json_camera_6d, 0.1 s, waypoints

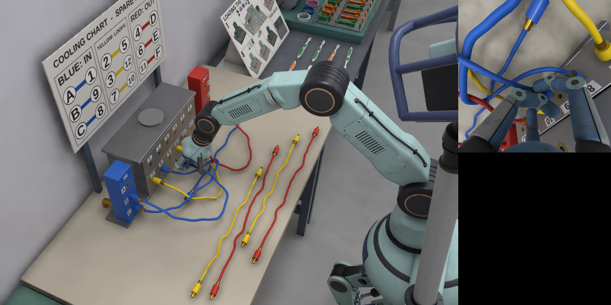R -132 44 1499, -33 56 76, -88 -47 -4, 16, tips 0 28 102, 8 1 129, -11 -1 130. Base. Camera 2014, -1 -69 -72
{"arm": {"position": [-0.132, 0.044, 1.499], "rotation": [-0.336, 0.682, -0.649, -0.883, -0.469, -0.035], "gripper": 0.016, "thumb": [0.000, 0.028, 0.102], "index": [0.008, 0.001, 0.129], "middle": [-0.011, -0.001, 0.130]}, "base": [0.000, 0.000, 0.000]}

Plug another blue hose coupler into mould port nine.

{"arm": {"position": [-0.145, 0.042, 1.497], "rotation": [-0.337, 0.682, -0.649, -0.881, -0.472, -0.038], "gripper": 0.002, "thumb": [0.000, 0.028, 0.102], "index": [-0.008, 0.001, 0.117], "middle": [0.004, -0.002, 0.121]}, "base": [0.000, 0.000, 0.000]}
